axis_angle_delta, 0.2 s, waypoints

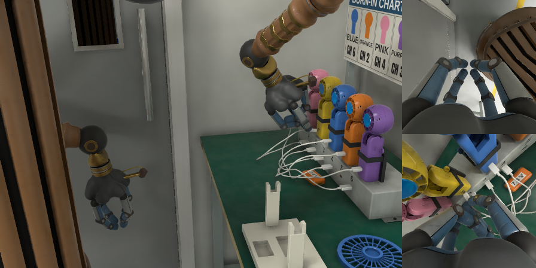R 738 34 916, 52 -27 -81, -72 38 -58, 0, tips 0 34 114, 8 1 176, -1 -8 139, -9 1 177. L 205 281 670, 16 0 -99, 34 -94 6, 16, tips 0 18 179, 18 0 178, 0 -18 179, -17 0 178. Base. Camera -193 -755 1386, 52 76 -38, 81 -58 -4

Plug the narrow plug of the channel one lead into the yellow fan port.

right position: 0.1 -0.1 0.0; thumb: 0.0 -0.1 0.5; index: -1.1 0.0 -0.7; middle: 0.1 -0.5 -0.9; ring: 1.2 0.0 -0.8
left position: 0.0 0.0 0.0; rotation: 0.99 0.13 0.03 0.1; gripper: 1.6; thumb: 0.0 0.0 0.0; index: 0.0 0.0 0.0; middle: 0.0 0.0 0.0; ring: 0.0 0.0 0.0
base: 0.0 0.0 0.0
